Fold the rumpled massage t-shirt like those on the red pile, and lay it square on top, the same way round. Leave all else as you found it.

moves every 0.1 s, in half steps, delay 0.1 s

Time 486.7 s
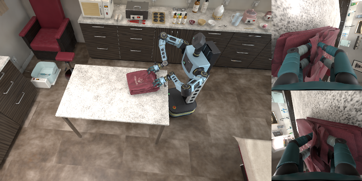C556 R540867562415551483550586511002t519492628i519510629m481510630r481493628e580797636 L554867516416552484449415489002t518509628i519490630m481489630r481507628e619809459

R500480500t499489503i500508501m500508501r500488503 L497478499500500500500t501511503i500491501m500492501r500512503
R503480501t500481503i500517501m500517501r500479503 L500478500t500519503i500483501m500483501r500520503
R503484501501500497500t500487502i500513501m500513501r500484503 L502480499501500497500t500513502i500487501m500487501r500515503
R508486502t500488501i500513501m500514501r500485502 L507486500t500512501i500487501m500487501r500514502
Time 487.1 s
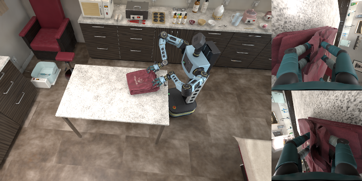C556 R540864562416551484550586511030t519476631i519522631m481522631r481478631e581795637 L554863516416552484449415489030t519524631i519478631m481478631r481522631e620807458

R514490504500500496500t500495500i500506500m500506500r500494500 L513490502501500495500t500505500i500494500m500494500r500506500
R521492504501500495500i500505500m500505500r500496500 L519492505501500495500i500495500m500495500r500505500
R524496505501500495500t500498500i500503500m500503500r500497500 L522492506501500495500t500502500i500497500m500497500r500503500
R525496507501500495500r500498500 L525494507501500495500
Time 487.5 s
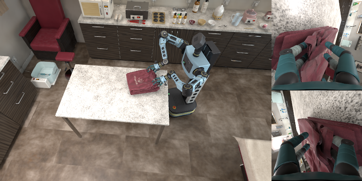C556 R543863563417554484552584511041t519471631i519529631m481529631r481471631e581794638 L556862516418555484446417488041t519529631i519471631m481471631r481529631e621806458

R525496507501500495500t500497500i500503500m500502500r500497500e504490502 L526496506501500495500t500503500i500498500m500497500r500503500
R526496506501500495500t500498500i500502500m500502500 L526496506500500493500t500502500i500498500r500502500
R526496506501500495500t500498500i500503500m500503500r500498500 L526496506t500502500i500497500m500497500r500503500
R526496506502500492500m500502500 L526496506500500493500i500498500
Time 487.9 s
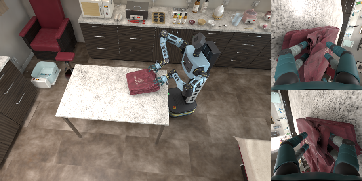C556 R547863564419556484555583512046t519469631i519531631m481531631r481469631e582793639 L560862517420558485443419488046t519531631i519469631m481469631r481531631e621806457

R526496506501500490500t500498500i500502500m500502500r500498500 L526494506501500490500t500502500i500498500m500498500r500502500
R526496506502500487500 L526494506503500489500
R527494507502500487500t500498500i500502500m500502500r500497500 L526494506503500489500t500502500i500498500m500498500r500502500
R525490507503500489500r500498500 L525492507503500489500t500502500i500498500
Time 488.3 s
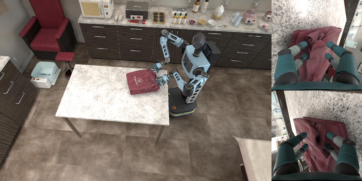C556 R551862565423562485560579513049t519467631i519533631m481533631r481467631e583792640 L564861518423562486439422487049t519533631i519468631m481467631r481533631e622805457

R523486503503500489500t500496500i500504500m500505500r500496500 L524488505502500487500t500504500i500495500m500496500r500504500e505486501
R517478502504500486500i500504500m500504500 L519480505503500485500r500504500e509478499
R513470502504500484500t500494500i500506500m500506500r500494500e515478514 L515470505503500482500t500505500i500494500m500494500r500506500
R508460502503500482500e519474517 L511462503505500481500t500504500
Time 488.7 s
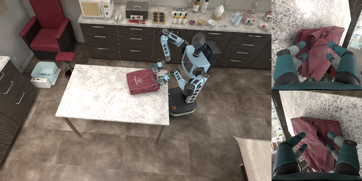C556 R554859565428568486566574514057t519463631i519536631m481537631r481464631e585789642 L568858519429569487433428486057t519537631i519463631m481464631r481537631e624802456

R505454501504500479500t500495500i500506500m500505500r500494500 L508454502505500481500t500505500i500495500m500494500r500506500
R504452500504500479500t500496500m500505500r500495500 L507452500503498482500t500505500i500495500m500495500
R504452500505500481500t500495500i500505500m500505500r500495500 L504452500502500480500t500505500i500495500m500495500r500505500
R501456502504500484500 L497456499503500482500
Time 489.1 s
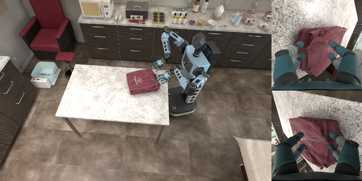C556 R555852566436576488574565516068t519458631i519542631m481542631r481458631e588785645 L569851519437577488425436484069t519543631i519458631m481458631r481542631e626798455

R498460504504500486500t500496500i500505500m500504500r500496500 L492460498503500485500t500504500i500496500m500496500r500505500
R495458503502500487500 L487462494504500486500
R493456504501500486500t500496500i500505500m500505500r500495500 L485460490504500486500t500504500i500495500m500495500r500505500
R489452504503500485500 L482456489504500486500t500503500
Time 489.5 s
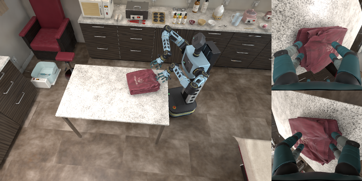C556 R554845566443581489579558517077t519454631i519546631m481546631r481454631e589784647 L567845518444582490420443483076t519547631i519454631m481454631r481546631e627796455

R486450504503500482500t500495500i500505500m500506500r500494500 L480454489504500484500t500505500i500494500m500494500r500505500
R480450502505500481500 L474452487503500482500
R478450501504500479500t500494500i500506500m500506500r500494500 L470452488505500481500t500506500i500494500m500494500r500506500
R472452500504500479500e500490484 L465454488504500479500
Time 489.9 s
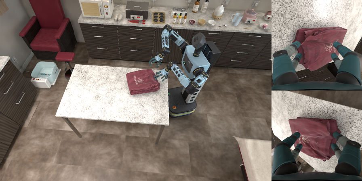C556 R552838567451586491585550518085t519449631i519550631m481551631r481449631e590783648 L564838516452587491415451482085t519551631i519449631m481449631r481550631e627794456

R467454498504500479500t500494500i500506500m500506500r500494500 L461456488504500479500t500506500i500494500m500494500r500506500
R461458497504500479500 L458460487504500479500
R456460496504500479500t500495500i500506500m500506500r500494500 L454462488505500481500t500505500i500494500m500494500r500506500
R452466493505500481500 L452464489505500481500
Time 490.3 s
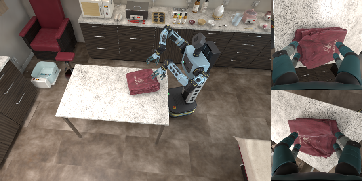C556 R546831566462592493590539519097t519443631i519556631m481556631r481444631e590782644 L557831514463593494409463481097t519557631i519444631m481444631r481556632e624792459

R451470491505500481500t500495500i500506500m500505500r500495500 L449468488503500482500t500505500i500495500m500495500r500506500
R448474491503500482500 L449470488503500482500
R450476490504500484500t500496500i500504500m500505500r500496500 L451474487503500482500t500504500i500496500m500496500r500504500
R453478490503500485500t500497500i500503500m500503500r500497500 L455476489504500484500i500497500m500497500
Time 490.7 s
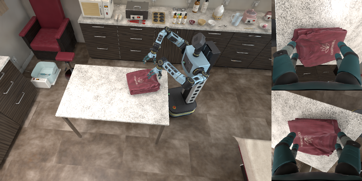C556 R538826565474596496594527520109t519438631i519562631m481562631r481438631e587782637 L548826512475597496405475480108t519562631i519438631m481438631r481562631e619791466

R456482488504500486500t500497500i500503500m500504500r500496500 L459480489504500486500t500503500i500496500m500496500r500503500
R462484490502500487500m500502500 L464482491503500489500
R469488490503500489500 L470486492501500490500
R480492493 L481490495
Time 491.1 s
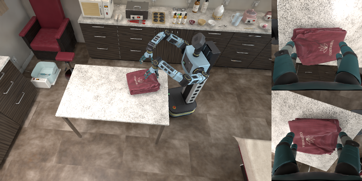C556 R530823563484599498596516521112t519434631i519566631m481566631r481434631e584784625 L541823510485599499403485479112t519566631i519434631m481434631r481566631e613790476

hold
hold
hold
hold
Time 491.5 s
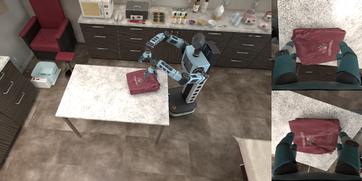C556 R529823562485599498597515521112t519434631i519566631m481566631r481434631e584784622 L539822510486599498403486479112t519566631i519434631m481434631r481566631e612790478

R501498502
hold
hold
hold
